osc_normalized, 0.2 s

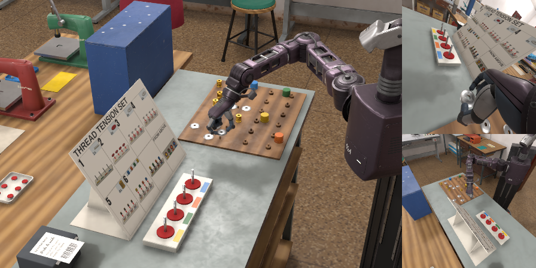R 409 -336 83, -4 20 -98, 99 16 0, 20, tips 14 16 91, 14 60 92, 5 38 52, -9 36 47, -18 35 43. Base. Camera 834 1130 1127, -19 -80 -57, -97 25 -2

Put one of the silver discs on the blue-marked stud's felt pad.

[0.184, 0.206, 0.037, -0.003, 0.005, -0.161, 0.89, 0.000, 0.019, -0.005, -0.002, -0.013, -0.007, 0.000, 0.000, 0.000, 0.000, 0.000, 0.000, 0.000, 0.000, 0.000, 0.000, 0.000, 0.000]
